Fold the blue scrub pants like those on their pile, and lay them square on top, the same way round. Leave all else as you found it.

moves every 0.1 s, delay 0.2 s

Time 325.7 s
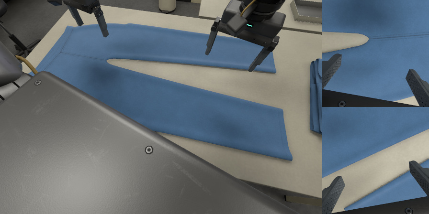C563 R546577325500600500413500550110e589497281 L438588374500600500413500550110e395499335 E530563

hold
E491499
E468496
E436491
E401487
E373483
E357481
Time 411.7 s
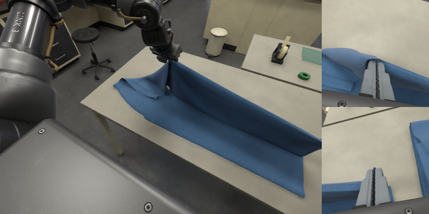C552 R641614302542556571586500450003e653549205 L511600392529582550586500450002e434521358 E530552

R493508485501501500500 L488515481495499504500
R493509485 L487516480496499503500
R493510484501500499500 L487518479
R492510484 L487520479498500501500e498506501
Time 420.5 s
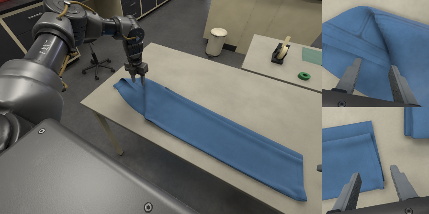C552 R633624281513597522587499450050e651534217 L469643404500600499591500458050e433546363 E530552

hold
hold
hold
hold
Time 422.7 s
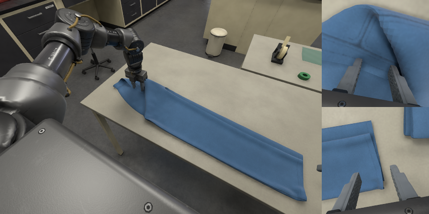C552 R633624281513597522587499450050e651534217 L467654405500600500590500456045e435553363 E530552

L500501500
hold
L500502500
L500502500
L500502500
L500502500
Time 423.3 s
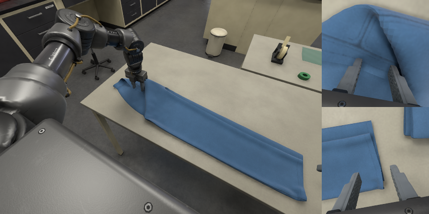C552 R633624281513597522587499450050e651534217 L467655405500600500590500456045e435554363 E530552

hold
hold
L500502500
hold
hold
L499502500500500500495
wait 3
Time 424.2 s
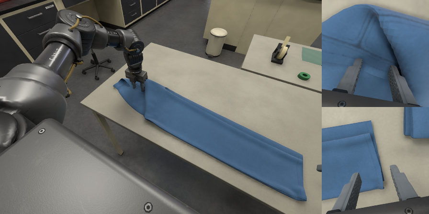C552 R633624281513597522587499450050e651534217 L467655405500600500590500456044e435554363 E530552

L499502500500500500495
hold
hold
L499503501
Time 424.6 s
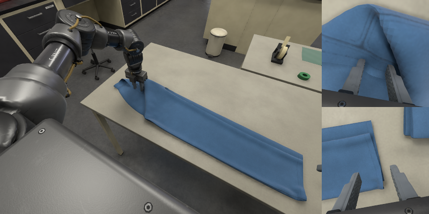C552 R633624281513597522587499450050e651534217 L467655405500600500590500456036e434554363 E530552

L499502501500500500495
hold
L499503500500500500497
hold
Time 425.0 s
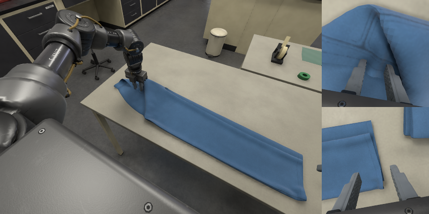C552 R633624281513597522587499450050e651534217 L467655406500600500590500456031e434554363 E530552

L499502500500500500497
hold
L498502500500500501497
hold
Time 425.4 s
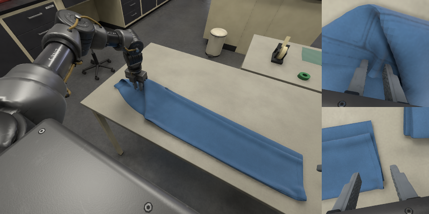C552 R633624281513597522587499450050e651534217 L467655406501600500590500456026e434554363 E530552

L499503500500500500497
hold
L499502500499500500497
hold
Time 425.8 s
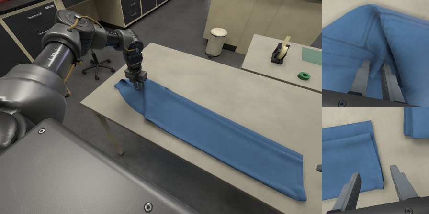C552 R633624281513597522587499450050e651534217 L467655406501600501590500456021e434554363 E530552

L499502500500500501497
L499503500
hold
L499502500
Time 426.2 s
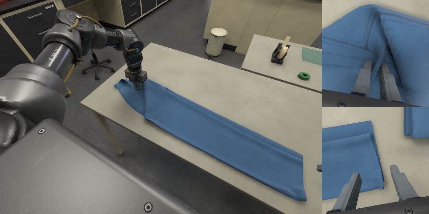C552 R633624281513597522587499450050e651534217 L467655406500600501590500456015e434554363 E530552

L498502500500500500495
hold
L499502500500500500497
hold
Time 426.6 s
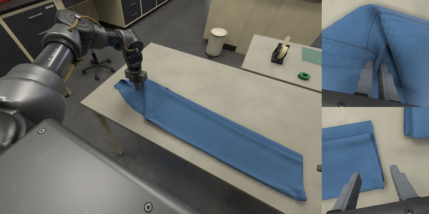C552 R633624281513597522587499450050e651534217 L467655406500600501590500456011e434554363 E530552

L499503501
hold
L498502500499500500497
hold
hold
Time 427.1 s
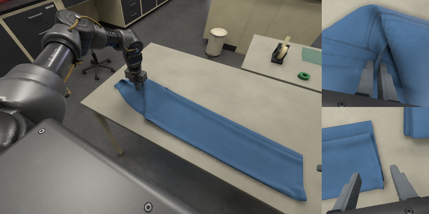C552 R633624281513597522587499450050e651534217 L467655406500600501590500456007e434554363 E530552

L499503500
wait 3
L499499501500501500500
L499497502500501501500
L499495503500502501500
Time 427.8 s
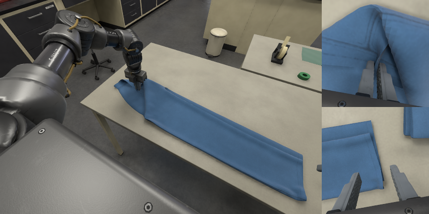C552 R633624281513597522587499450050e651534217 L467655406501600500590500456007e434554363 E530552

L499493503
L499490503500502500500
L499489503500502500500
L499490503500503500500
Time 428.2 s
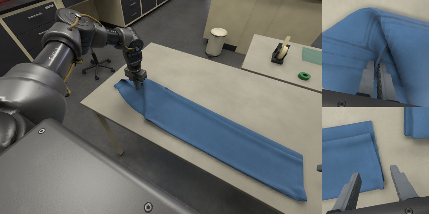C552 R633624281513597522587499450050e651534217 L466653407500600500589500454007e435552363 E530552

L500491503
L500492502500502501500
L500493501
L500496500500501500500
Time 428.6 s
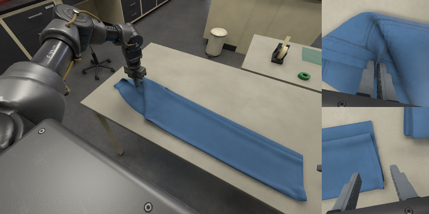C552 R633624281513597522587499450050e651534217 L466649408500600500587500451007e435551363 E530552

L500498500
hold
hold
L499499503501504500500
